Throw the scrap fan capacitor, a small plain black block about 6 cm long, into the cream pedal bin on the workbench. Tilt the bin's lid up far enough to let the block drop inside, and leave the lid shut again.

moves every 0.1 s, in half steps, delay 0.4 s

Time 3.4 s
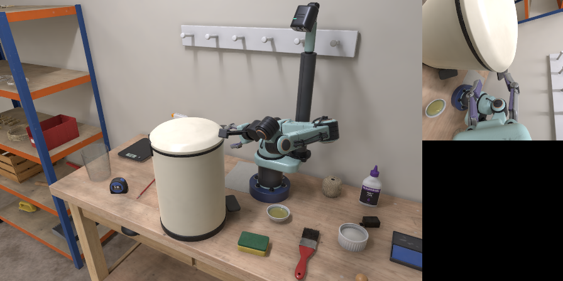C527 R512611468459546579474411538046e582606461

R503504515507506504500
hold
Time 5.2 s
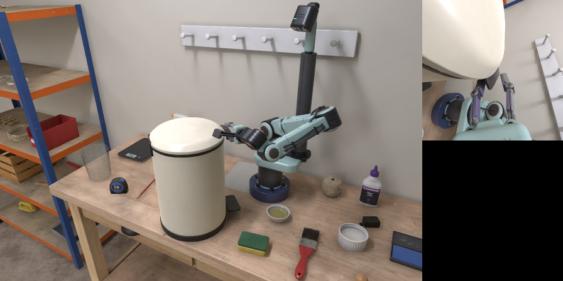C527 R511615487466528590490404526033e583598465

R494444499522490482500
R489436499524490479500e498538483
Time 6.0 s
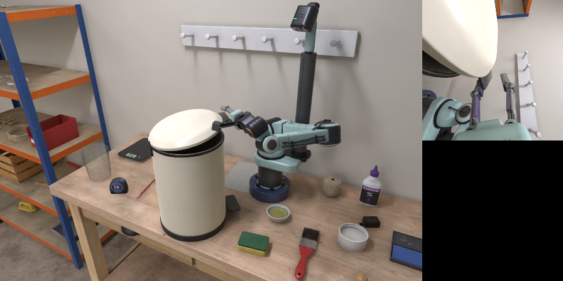C527 R508598486462516591470405504034e584608461

R450418487527476469500
R443420486525476468500
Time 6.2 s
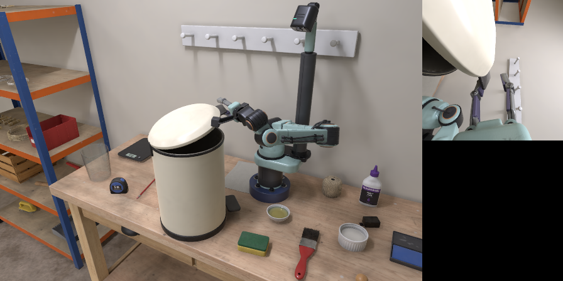C527 R506591486458512590461408495034e582609460

R437422485522476469500
R433426485521476471500
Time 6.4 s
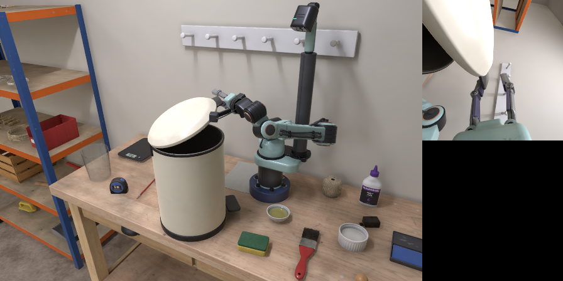C527 R502583485454509588454412485034e580607460

R428432482520474470500
R421436480519474467500
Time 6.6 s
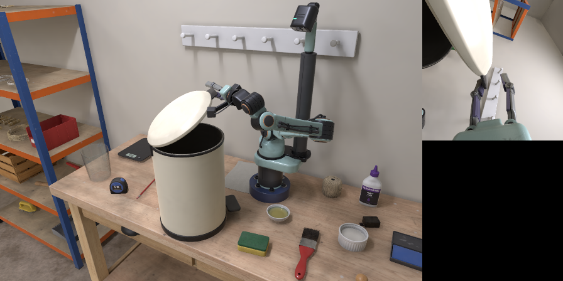C527 R498576484448507585448419475034e578604460

R415442479517472466500
R411446479516472468500
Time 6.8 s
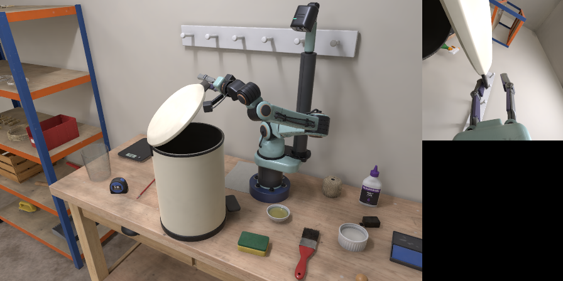C527 R492570482443507582442426466034e574601460

R409454478514472467500
R409460478512474468500
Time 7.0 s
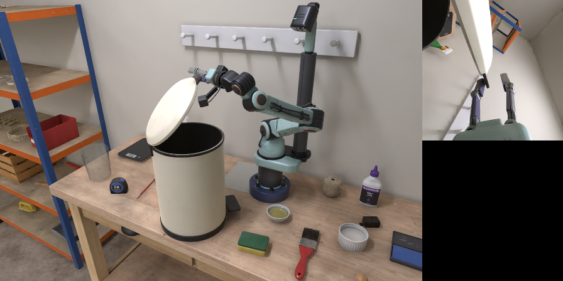C527 R486564481438508578438434457034e570596461

R413468478511476469500
R420476479509478473500
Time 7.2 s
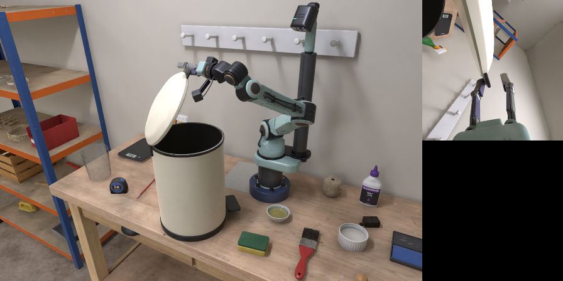C527 R478559479433511573436443449034e564592463

R432484482506482478500
R445490487504486481500
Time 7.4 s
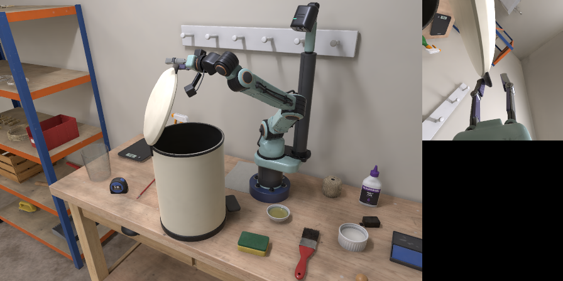C527 R471554477428515568435452442033e557587465

R459494491503490486500
R473496494501492489521
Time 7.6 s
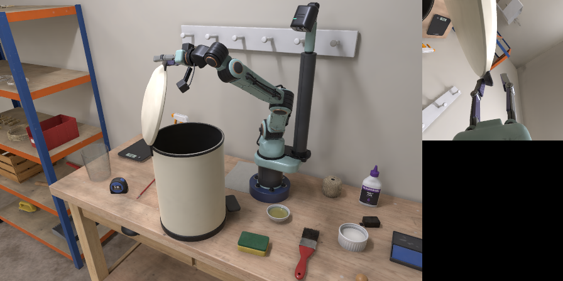C527 R463552475425520564435460436033e549584468

R486498497
R494498499
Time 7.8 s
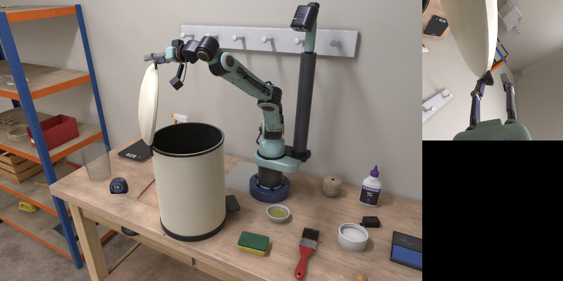C527 R457550474424524560436465432033e540582471

hold
hold
